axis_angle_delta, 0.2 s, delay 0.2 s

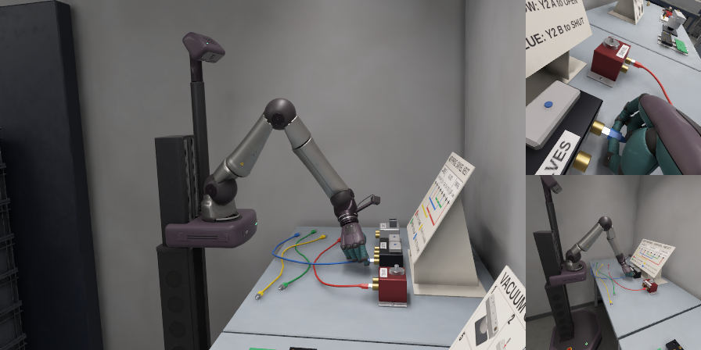R 556 -89 24, 33 0 -95, 0 -100 0, 1, tips 17 36 105, 18 58 108, 6 45 63, -10 43 56, -22 42 51. Base. Camera 600 -1560 510, -24 96 -13, 97 23 -5

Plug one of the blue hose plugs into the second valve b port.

position: -0.2 0.1 1.3; gripper: 0.2; thumb: 0.0 -0.2 0.1; index: 0.0 0.2 0.0; middle: 0.0 0.0 0.0; ring: 0.0 0.1 0.0; little: 0.0 0.0 0.0
base: 0.0 0.0 0.0
